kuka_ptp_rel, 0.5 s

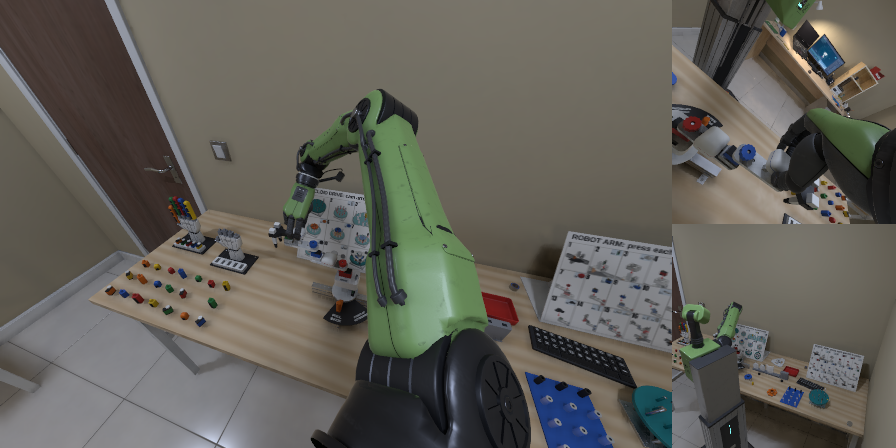R joints -49 131 67 78 35, 482 -427 273, 19 5 -98, -29 96 -1, 29, tips 15 23 124, 23 68 126, 6 67 125, -10 43 55. Torso joints 731. Base. Head -55 38. Camera 100 -71 699, 45 -65 -62, -82 -57 0

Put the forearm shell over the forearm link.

PTP_REL {A1 0.26, A2 0.10, A3 0.01, A4 0.16, A5 0.22}
GRIP(14.6)
SET_torso({t1 -32.2})
